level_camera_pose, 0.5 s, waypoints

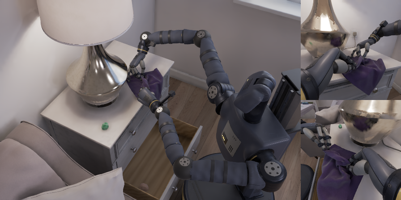R -41 1246 1264, 28 84 -47, -85 -1 -52, 0, tips 18 44 123, 26 53 127, 5 44 123, -11 113 120, -25 63 109. L -6 1222 1139, 2 60 80, 80 46 -37, 0, tips 14 -42 126, 25 -48 125, 6 -52 128, -10 -43 56, -22 -42 51. Camera 2007, 1 75 66, 100 -1 0
R490812566528584453415499448000t500500500i500500500m500500500r500500500l500500500 L499806535502560580580546463000t500500500i500500500m500500500r500500500l500500500

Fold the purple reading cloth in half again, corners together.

R489814565523583449408502461000t501528485i492480491m499490493r492499499l497497501 L498806535502560580581546463000t506462481i492517491m498522487r499501500l501501500
